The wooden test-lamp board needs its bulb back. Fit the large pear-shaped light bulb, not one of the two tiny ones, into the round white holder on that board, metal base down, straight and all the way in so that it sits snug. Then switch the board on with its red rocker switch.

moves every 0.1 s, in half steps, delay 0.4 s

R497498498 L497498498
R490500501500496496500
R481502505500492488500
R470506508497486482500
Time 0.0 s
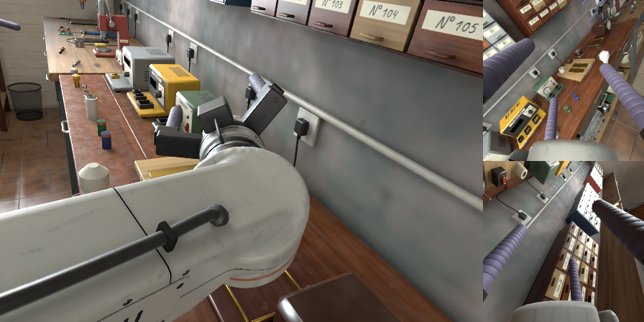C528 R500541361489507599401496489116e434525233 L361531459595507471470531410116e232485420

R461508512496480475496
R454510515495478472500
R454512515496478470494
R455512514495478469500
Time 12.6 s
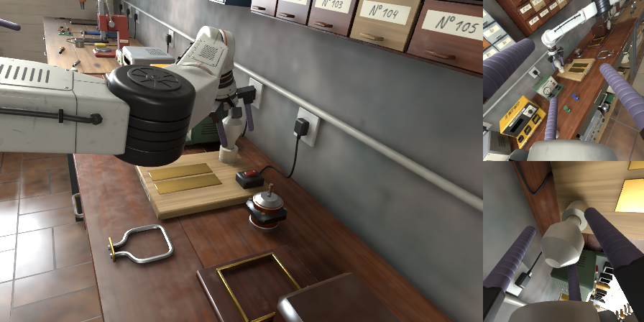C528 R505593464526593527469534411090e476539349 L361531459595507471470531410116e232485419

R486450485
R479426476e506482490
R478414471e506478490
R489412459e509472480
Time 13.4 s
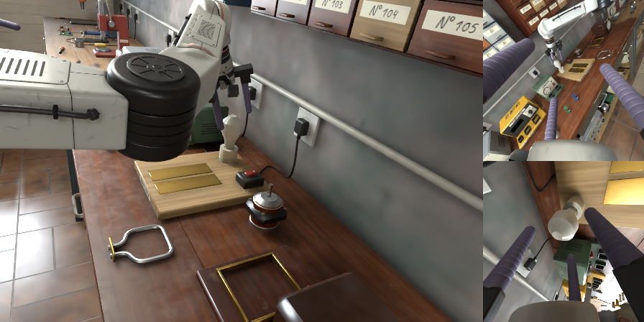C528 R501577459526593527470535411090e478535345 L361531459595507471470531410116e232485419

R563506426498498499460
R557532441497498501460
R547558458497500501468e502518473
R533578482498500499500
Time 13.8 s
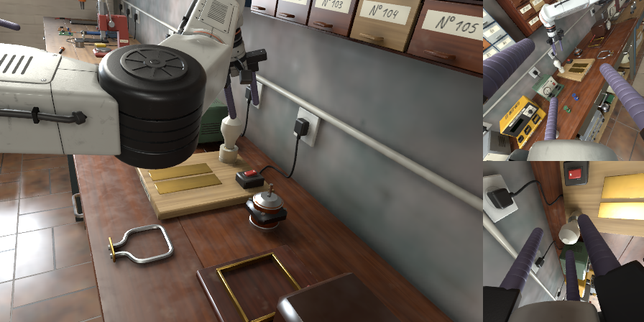C528 R509567444526593526470534411052e481530334 L361531459595507471470531410116e232485419

R521588500
R509582508
R505568507
R503548506
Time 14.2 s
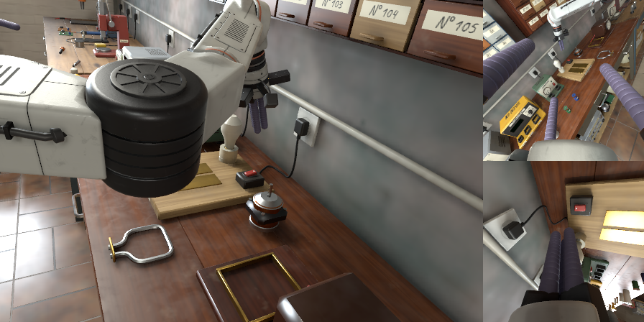C528 R521577433526593525470532410008e482531323 L361531459595507471470531410116e232485419

R502532504
R500516500
hold
hold
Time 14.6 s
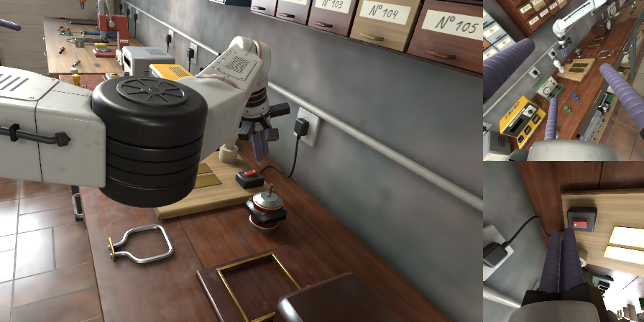C528 R524594435526593524471532410008e482535323 L361531459595507471470531410116e232485419

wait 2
Re498512511
R496494500
hold
R498496499
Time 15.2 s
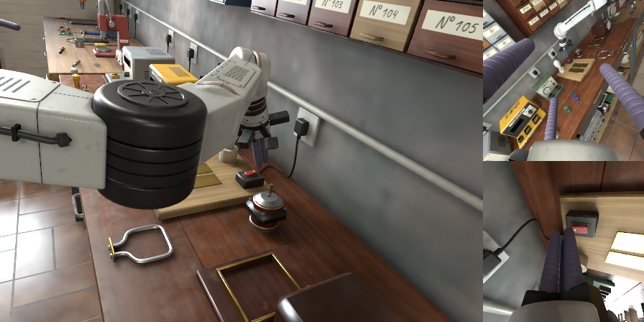C528 R524598435526593525471532410008e482536324 L361531459595507471470531410116e232485419

hold
hold
hold
hold
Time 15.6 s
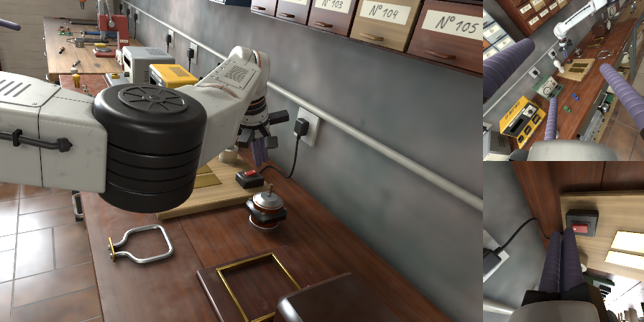C528 R524597435527593525471532410008e482537324 L361531459595507471470531410116e232485419

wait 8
R497508498
R497520498
R497522498
R497518498
R498514499
R498510499
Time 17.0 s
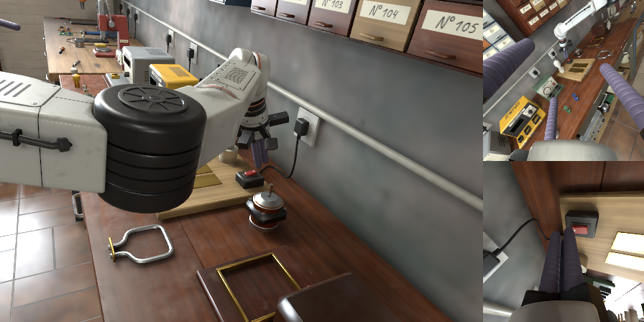C528 R524598435526593525471532410008e482537324 L361531459595507471470531410116e232485419

hold
R497508498
hold
hold
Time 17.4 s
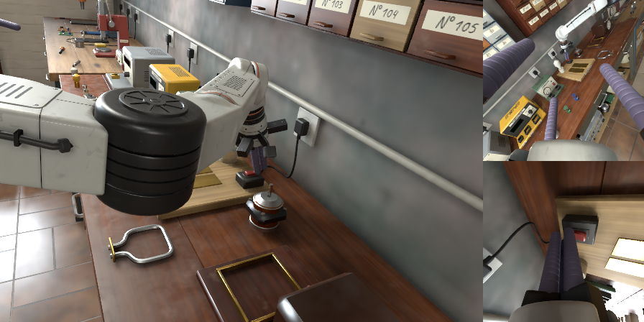C528 R524603435526593525471533410008e482538324 L361531459595507471470531410116e232485419

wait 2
R497484498
R493458496498498499515
R483430486498500499503
R465418473500500500540
R451420460500500500540
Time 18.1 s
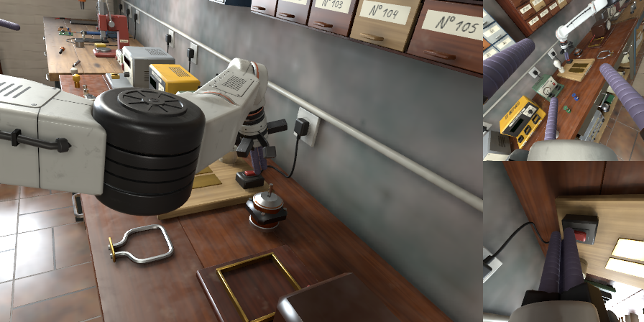C528 R524603435527593525471533410008e482538324 L361531459595507471470531410116e232485419

R443432455499500502540
R446444457499500502538
R454454464499500502535
R463466472
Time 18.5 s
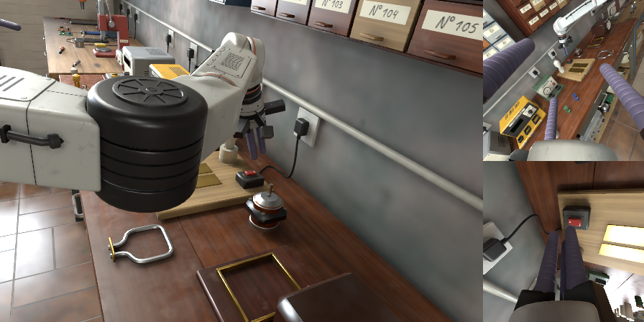C528 R519589432527593525471533410025e482534320 L361531459595507471470531410116e232485419

R473474480
R485486489
R493494496
hold
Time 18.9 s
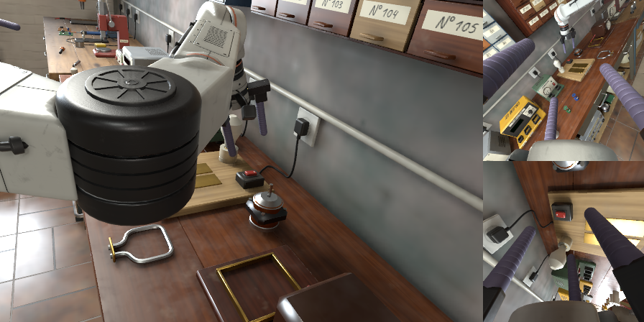C528 R509578423527593525471533410090e483530310 L361531459595507471470531410116e232485419

hold
hold
hold
hold
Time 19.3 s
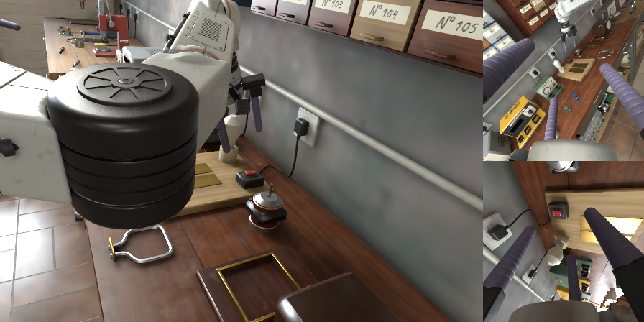C528 R506576421526593525471532410090e483529308 L361531459595507471470531410116e232485419

hold
R498496499
hold
hold
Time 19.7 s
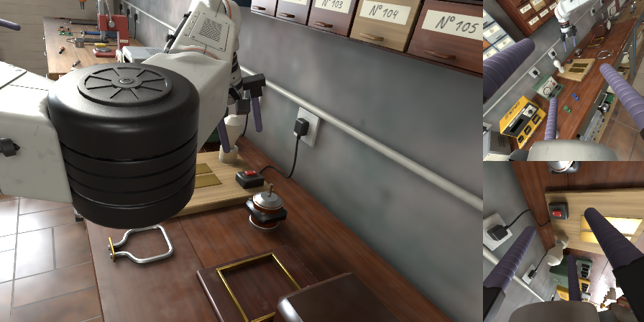C528 R506576421526593525471532410090e483529308 L361531459595507471470531410116e232485419

hold
hold
hold
hold
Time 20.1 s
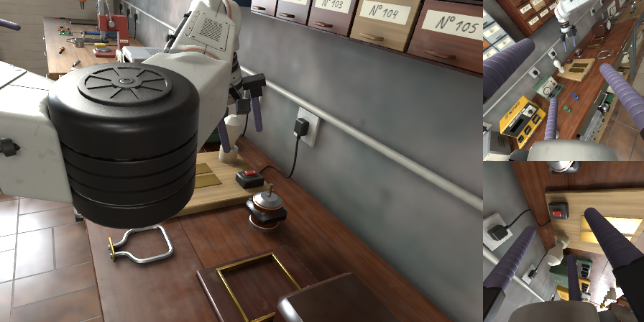C528 R506576421526593525471532410090e483529308 L361531459595507471470531410116e232485419

done
